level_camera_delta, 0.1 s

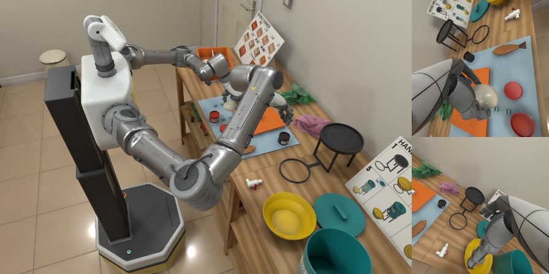R 214 678 730, 0 100 0, 96 0 28, 104, tips 9 -10 133, 25 112 135, 7 113 135, -11 113 131. L 131 925 1109, -4 97 24, -83 -17 54, 36, tips 12 -13 134, 17 -82 135, 7 -49 68, -11 -47 60. Base. Camera 1919, 0 72 69, 100 0 0

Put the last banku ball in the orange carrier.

R500500499500500500500 L488499555500501501485t501486499i501513498m500501501r500501500
